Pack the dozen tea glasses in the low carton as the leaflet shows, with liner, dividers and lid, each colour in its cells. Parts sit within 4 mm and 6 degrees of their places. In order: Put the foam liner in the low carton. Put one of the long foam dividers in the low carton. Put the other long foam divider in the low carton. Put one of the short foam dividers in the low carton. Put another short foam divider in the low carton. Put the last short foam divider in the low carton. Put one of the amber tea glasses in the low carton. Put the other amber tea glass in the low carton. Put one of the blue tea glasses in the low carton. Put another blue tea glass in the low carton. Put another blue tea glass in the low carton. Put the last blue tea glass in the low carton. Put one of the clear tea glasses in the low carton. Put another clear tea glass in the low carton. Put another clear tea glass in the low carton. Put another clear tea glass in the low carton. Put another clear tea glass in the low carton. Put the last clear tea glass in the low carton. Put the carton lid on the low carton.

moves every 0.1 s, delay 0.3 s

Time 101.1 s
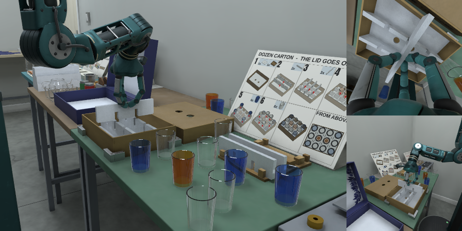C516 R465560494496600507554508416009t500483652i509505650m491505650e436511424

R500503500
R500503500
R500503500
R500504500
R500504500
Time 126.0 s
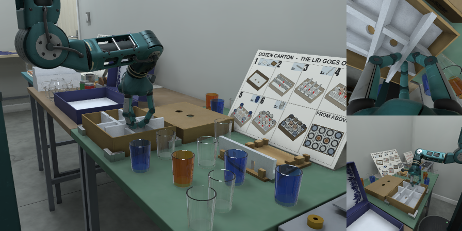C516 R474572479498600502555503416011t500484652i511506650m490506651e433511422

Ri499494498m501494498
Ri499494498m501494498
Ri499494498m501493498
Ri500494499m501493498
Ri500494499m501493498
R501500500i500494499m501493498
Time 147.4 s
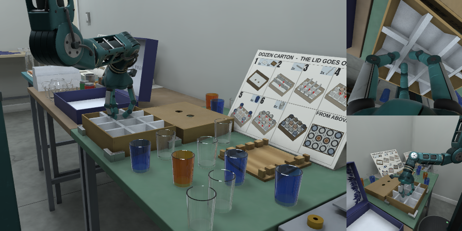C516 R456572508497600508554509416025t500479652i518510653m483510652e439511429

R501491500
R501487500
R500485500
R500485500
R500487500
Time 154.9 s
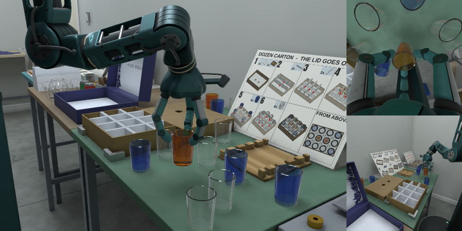C516 R506556421500600500467500406048t500468652i528516652m472516652e438511424

R478498538500492501500
R477499539501491501500
R477500539501491500500
R476501539501492500500
R476502539501492500500i492494497m509494497
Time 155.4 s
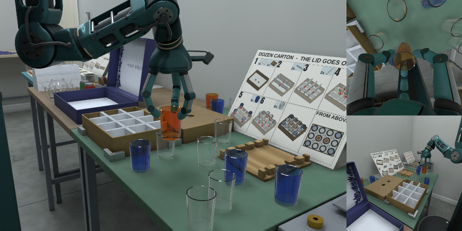C516 R497549438500600499478499402048t500468652i528516652m472516652e430511425

R477502540501492500500
R478501540501492500500
R479501539501492500500
R479500539501492500500
R477499539501492500500
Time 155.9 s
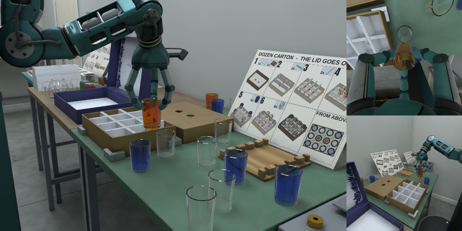C516 R485550459500600499493499400048t500468652i528516652m472516652e424510420

R477500539501492501500i492494497m508494497
R479501538501492501500i492494497m508494497
R484504531501493500500i492494497m508494497
R489507522501495500500i492494497m508494497
R495510512i492494497m508494497
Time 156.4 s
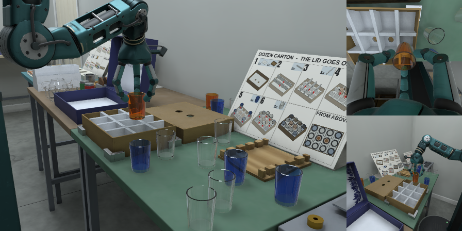C516 R472550480500600499509499400048t500468652i528516652m472516652e430511418

R499511504i492494498m508494497
R500507501i492494498m508494497
R500502500i492493497m508493497
Ri492493497m508493497
Ri492493497m508493497
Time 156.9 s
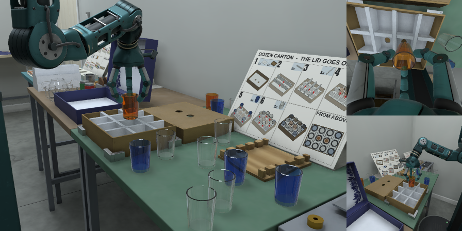C516 R468555488500600500515500401048t500468652i528516652m472516652e432511419

Ri492493497m508493497
R500502500i492493497m508493497
R500504500i492493497m508493497
R500505500i492493497m508493497
R500505500i492493497m508493497
R500506500i492493497m508493497
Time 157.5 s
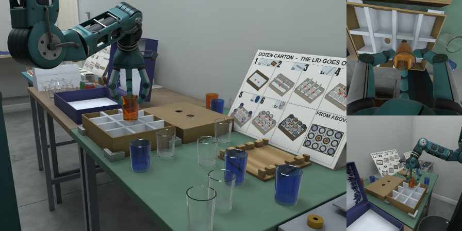C516 R468555488500600500515500401048t500468652i528516652m472516652e432511419

R500506500i492493497m508493497
R500506500i492493497m508493497
R500505500i492493497m508493497
R500505500i492493497m508493497
R500505500i492493497m508493497
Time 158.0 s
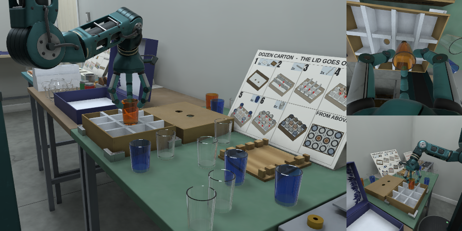C516 R468559488500600500515500401048t500468652i528516652m472516652e432511418

R500505500i493493497m508493497
R500505500i493493497m508493497
R500505500i493492497m508493497
R500505500i493492497m508493497
R500505500i493492497m508493497
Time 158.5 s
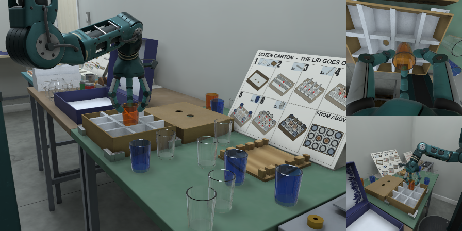C516 R469562488500600500515500401048t500468652i528516652m472516652e431511418

R500505499i493492497m508493497
R500505499i493492497m508493497
R500506500i493492497m508493497
R500506500i493492497m507493497
R500505500i493492497m507493497
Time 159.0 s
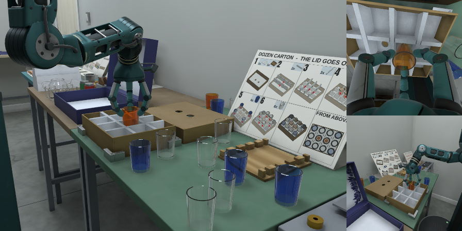C516 R469565488500600500515500401048t500468652i528516652m472516652e431511418

R500505500i493492497m507493497
R500506500t500508497i493492497m507493497
R500506500i493492497m507493497
R500505500i493492497m507493497
R500504500i493492497m507493497
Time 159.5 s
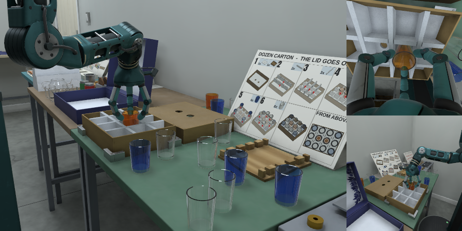C516 R468568488500600500515500401048t500468652i528516652m472516652e431511418

R500502500t500508498i493492497m507493497
R500499500i493492497m507493497
Ri493492497m507493497
R500500500i493492497m507493497
Ri493492497m507493497
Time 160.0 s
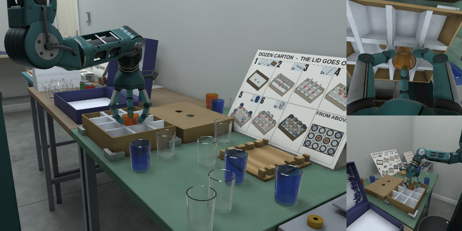C516 R468570488500600500515500401047t500469652i528516652m472516651e431511418

Ri493492497m507493497
Ri493492497m507493497
Rt500505499i496495499m504496499
Rt500501500i499499500m501499500
Rt500499500i501500500m499500500
Rt500499500i501501500m499501500
Rt500498500i502501500m498501500
Rt500497500i502501500m498501500
hold
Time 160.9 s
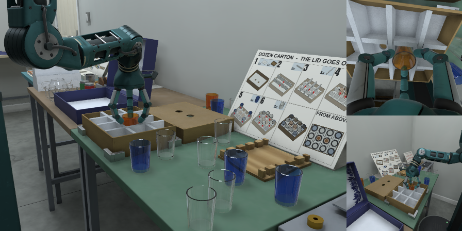C516 R468569488500600500515500401052t500466652i529517652m470517652e431511418

Rt500498500i502501500
Rt500498500i502501500m499501500
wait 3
R500499500
R500498500m499500500
R500495500
R500492500
R500488500
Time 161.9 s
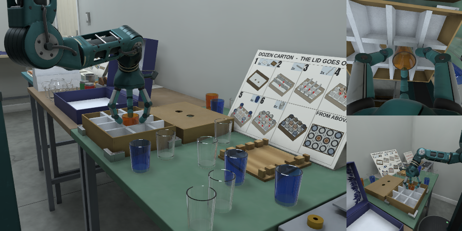C516 R468569488500600500515500401058t500462652i532519653m468518652e431511418

R501484500
R500482500
R500481500
R500485500
R500492500
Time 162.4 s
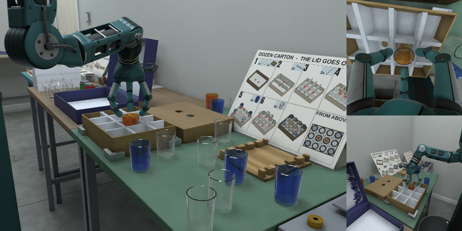C516 R469562488500600500515500401059t500462652i532519653m468519652e431511418

hold
hold
hold
B507500500
B521500500
B536500500
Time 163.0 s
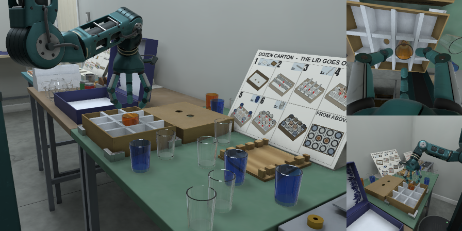C516 R468558488500600500515500401059t500462652i532519653m468519652e431511418

B547500500
B552500500
B550500500
B540500500
B525500500
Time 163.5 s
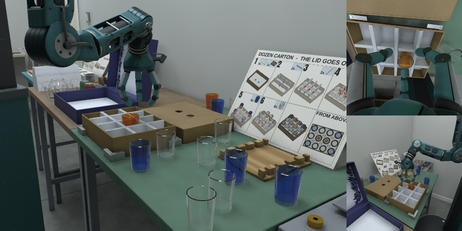C516 R480558499500600500515500401059t500462652i532519653m468519652e445511432

hold
hold
hold
hold
hold
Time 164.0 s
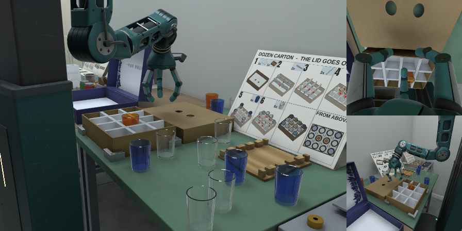C516 R491558510500600500515500401059t500462652i532519653m468519652e453511441

R508499510500502500500t500499500i501501500m499501500
R513495518500503499500t500493500i506504500m494504500
R518491526501505499500t500491500i508504500m493504500
R523489532501507498500t500493500
R527489535501508498500
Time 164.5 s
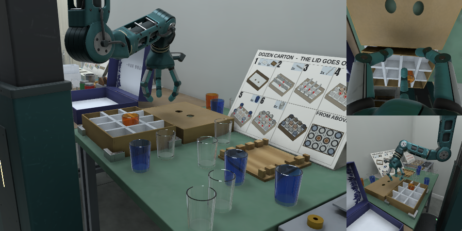C516 R492557512500600500513500401060t500462652i533519653m467519652e456511444

R527489537501508498500
R527489537501507498500
R526489536501507498500
R526488535501508497500
R526488536501508497500
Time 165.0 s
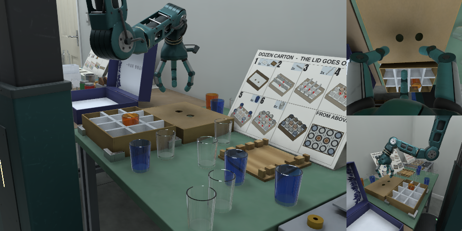C516 R505552530504600501500501400076t500454652i540523653m461523652e468509461

R527488538502507498500
R528489538502507498500
R527489538501508498500
R526489537501508497500
R527489538502507497500
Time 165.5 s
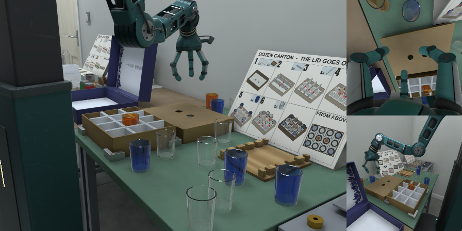C516 R520546550507600502486503401076t500454652i540523653m461523652e479502480

R526489538502507498500
R523490534501507498500
R520491528501506498500
R515494519501504498500
R510496512
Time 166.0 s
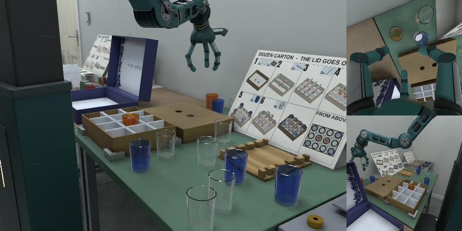C516 R535540570511599502472505404076t500454652i540523653m461523652e489487498

R505498505501501499500
hold
hold
hold
hold
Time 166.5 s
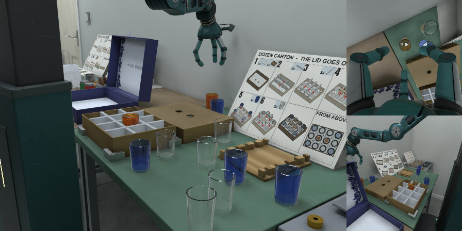C516 R541538578513599502467506406076t500454652i540523653m461523652e493479504

R500504500e500505500
R500511500e500512500
R499519500e500519500
R500525500e500521500
R500528500e500521500
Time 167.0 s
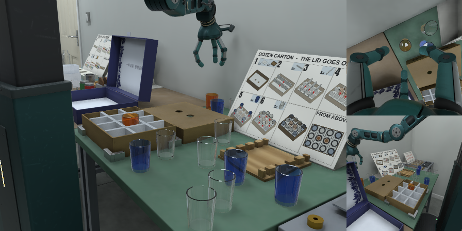C516 R541539578513599502467506406076t500454652i540523653m461523652e493480504

R500523500e500521500
R500521500e500521500
R500521500e500521500
R500520500e500521500
R500519500e500521500
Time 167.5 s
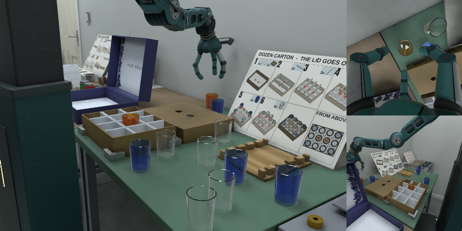C516 R540553578513599502467506406076t500454652i540523653m461523652e493493504

R500519500e500521500
R500516500e500521500
R500509500e500515500
hold
hold
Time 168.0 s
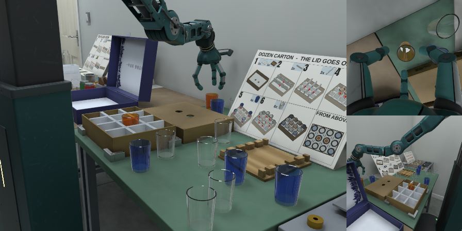C516 R540563578513599502467506406076t500454652i540523653m461523652e493505504

hold
hold
hold
R501503499500500501500
R501506498500501502500
R501509497500501502500
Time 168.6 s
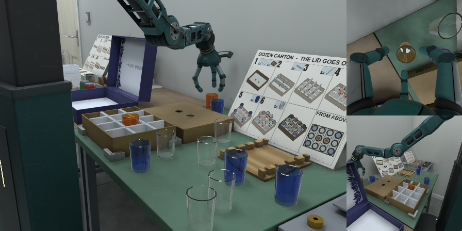C516 R540564578513599502467506406076t500454652i540523653m461523652e493506504

R501513497500501502500
R501513498
R501511499
R501508500
R501505500
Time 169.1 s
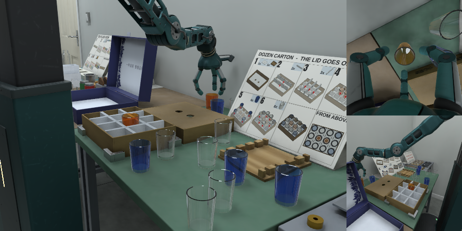C516 R541569577510599502465505406076t500454652i540523653m461523652e494505504

R500502500
R500501500
hold
hold
R500501500t500503500i498499500m502499500
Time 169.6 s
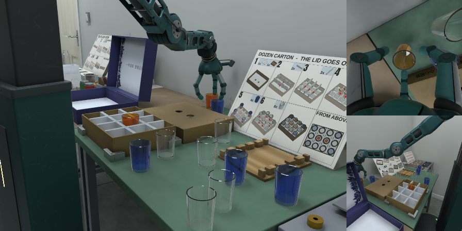C516 R541572577510599502465505406076t500454652i540523653m461523652e494505504

Rt500508500i493496500m507496500
R500501501t500512500i490494500m510494500
Rt500512500i489494500m510494500
Rt500511500i490494500m509495500
Rt500503499i495497499m504498499
Rt500505498i493496497m507496498
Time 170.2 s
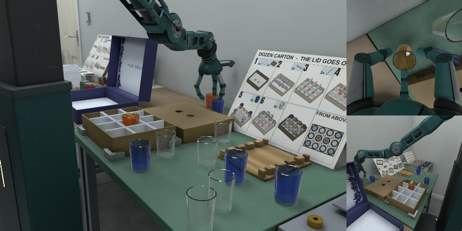C516 R541572577510599502465505406055t500465652i531518653m469518652e494504505

Rt500507497i489494495m510494496
Ri490494496
R500496499i491495497e501495500
R500488499e501488500
R500480500e501481501
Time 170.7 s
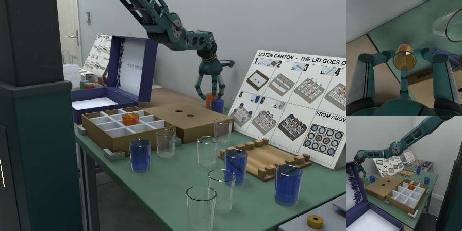C516 R541572577510599502465505406048t500468652i528516652m472516652e494504505

R500475500e500478500
R500471500e500478500
R500473500e500478500
R500476500e500478500
R500477500e500478500
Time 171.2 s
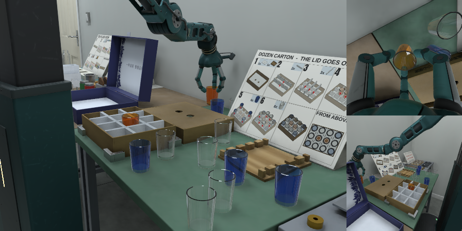C516 R541562577510599502465505406048t500468652i528516652m472516652e494495504

R500478500e501478500
R500478500e500478500
R500480500e501478501
R500485500e501477502
R499493499e501486501
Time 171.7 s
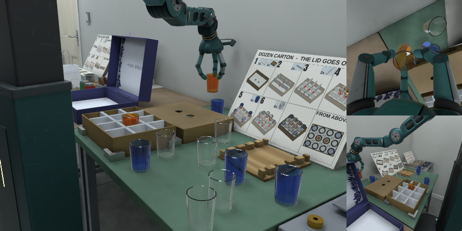C516 R541550577510599502465505406048t500468652i528516652m472516652e494485504

Re500496500
hold
R501499501
hold
B499500500
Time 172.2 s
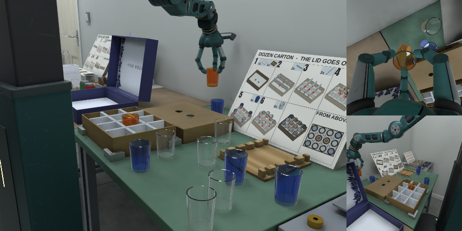C516 R541546577510599502465505406048t500468652i528516652m472516652e494477504

B492500500
B479500500
R498497498500500500500 B463500500
R496495496 B452500500
B446500499
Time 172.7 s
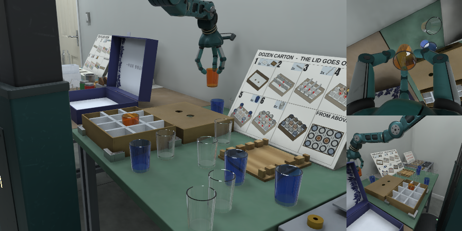C516 R539546575510600501465505406048t500468652i528516652m472516652e492476502

B447500499
B454500499
B466500500
B482500500
hold
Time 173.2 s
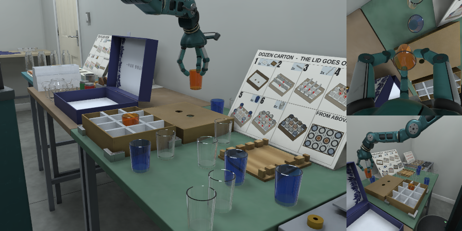C516 R519544554510599502465506406048t500468652i528516652m472516652e473476483

hold
hold
hold
hold
hold
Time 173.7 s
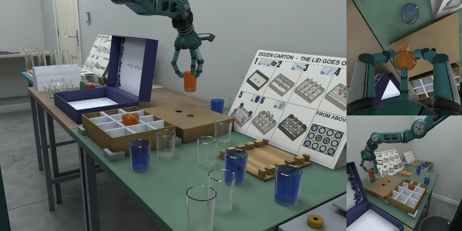C516 R517546552510600501465505406048t500468652i528516652m472516652e470476479

hold
Rm509493496
Rm509493496
Rm509493497
R495499496500498500500m509493497
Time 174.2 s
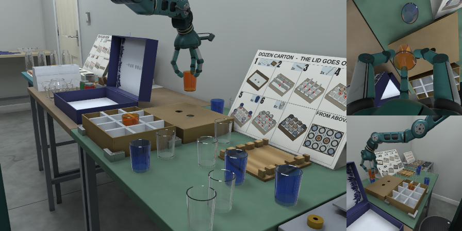C516 R517545552510599502465505406048t500468652i528516652m472516652e470476479

R488499490500495500500m509493497
R479499482500492500500m509493497
R473499476500489500500m509493497
R469500472500487500500m509493497
R467500471500486500500m509493497
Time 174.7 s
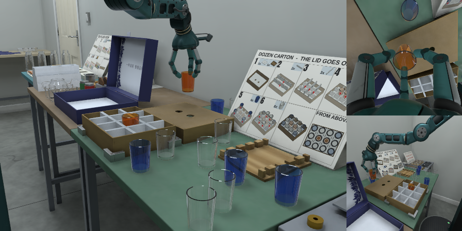C516 R512545548510599502471505404048t500468652i528516652m472516652e466484474

R466501471500486500500m509493497
R467502471499487501500m509493497
R467502471499487501500m509493497
R468502471500486500500m509493497
R467501471500486500500m509493496
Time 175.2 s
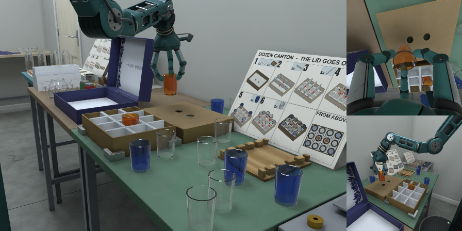C516 R495545532510599505496506400048t500468652i528516652m472516652e455500456

R466501472499487501500m509493496
R466501473499487501500m509493496
R466502473499486501500m509493497
R467504473499487500500m509493497
R468505472500488500500m509493497
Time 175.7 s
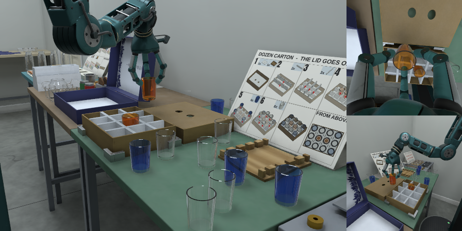C516 R477546517508599508521506402048t500468652i528516652m472516651e444507440

R472508475500490501500m509493497
R479511481500493501500m509493497
R487513489499496501500m509493497
R494514496m509493497
R499511500m509493497
